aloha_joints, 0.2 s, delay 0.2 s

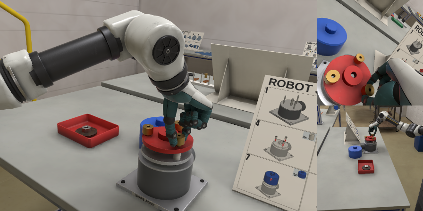R joints 44 57 60 53 -77 -18, 499 -666 152, -1 0 -100, 99 -14 0, 8, tips 14 30 124, 16 64 125, 7 44 66, -10 41 58, -21 40 53. Torso joints 337. Base. Camera 80 -902 387, 77 54 -33, 60 -80 8
[0.769, 0.986, 1.055, 0.926, -1.338, -0.307, 0.09, 0.014, 0.030, 0.124, 0.016, 0.064, 0.125, 0.007, 0.044, 0.066, -0.010, 0.041, 0.058, -0.021, 0.040, 0.053, 0.337, 0.000, 0.000, 0.000]

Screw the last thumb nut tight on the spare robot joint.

[0.687, 0.883, 1.219, 0.416, -1.408, 0.492, 0.00, 0.017, 0.044, 0.120, 0.017, 0.052, 0.121, 0.007, 0.045, 0.062, -0.011, 0.043, 0.056, -0.021, 0.041, 0.052, 0.337, 0.000, 0.000, 0.000]
